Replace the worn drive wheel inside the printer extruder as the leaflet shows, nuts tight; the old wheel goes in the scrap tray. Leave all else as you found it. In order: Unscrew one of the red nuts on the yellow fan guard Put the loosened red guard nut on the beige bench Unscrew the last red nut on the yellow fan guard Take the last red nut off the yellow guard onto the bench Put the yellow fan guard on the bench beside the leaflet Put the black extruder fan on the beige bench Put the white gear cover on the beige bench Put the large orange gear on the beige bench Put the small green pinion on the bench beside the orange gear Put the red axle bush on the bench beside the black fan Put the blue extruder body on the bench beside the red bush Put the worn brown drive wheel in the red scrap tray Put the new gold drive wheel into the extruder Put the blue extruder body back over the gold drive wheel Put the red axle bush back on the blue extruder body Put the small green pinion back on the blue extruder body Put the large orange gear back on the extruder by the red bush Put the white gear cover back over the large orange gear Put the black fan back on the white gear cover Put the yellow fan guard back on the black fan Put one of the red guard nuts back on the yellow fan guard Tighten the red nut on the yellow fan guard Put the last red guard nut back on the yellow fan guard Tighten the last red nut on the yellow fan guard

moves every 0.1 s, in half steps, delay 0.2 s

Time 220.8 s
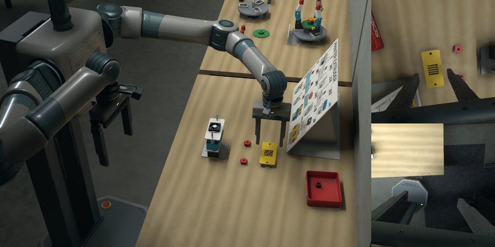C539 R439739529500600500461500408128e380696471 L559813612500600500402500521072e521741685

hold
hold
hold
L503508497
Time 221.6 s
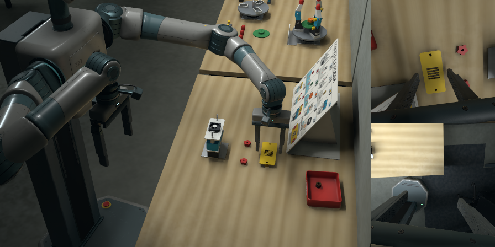C539 R438739529500600500461500408128e380697471 L559820612500600500402500521072e521745685

L502526498e498506508
L502518498
hold
hold
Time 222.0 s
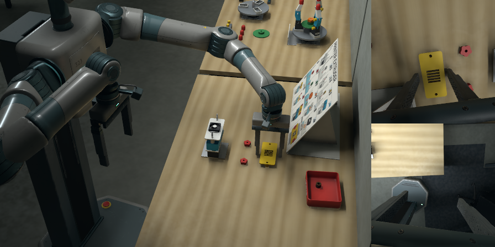C539 R439739529500600500461500408128e380696471 L559825612500600500402500520072e520747684

hold
L500502498500500500471
hold
hold
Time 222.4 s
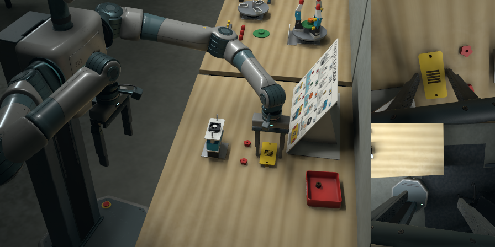C539 R438739529500600500461500408128e380696471 L559825612500600500402500520072e520747684

hold
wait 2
L501490496
L501474496
L501446496
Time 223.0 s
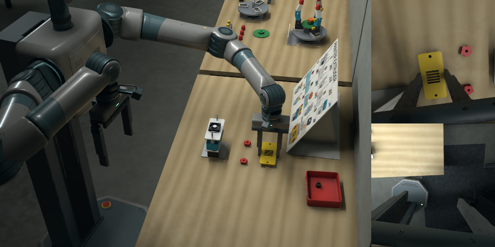C539 R439739529500600500461500408128e380696471 L559825612500600500402500520054e520747684

L502422498
L502402498
L500394498
L497392497e508442518
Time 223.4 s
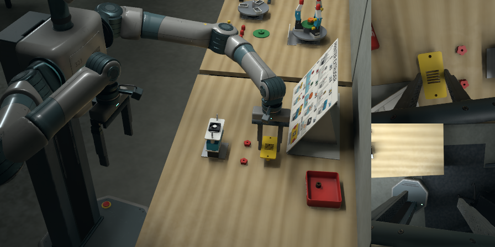C539 R439739529500600500461500408128e380696471 L559815612501600500402501520054e521743685

L490394498e508438518
L473398502
L451410508
L421430516
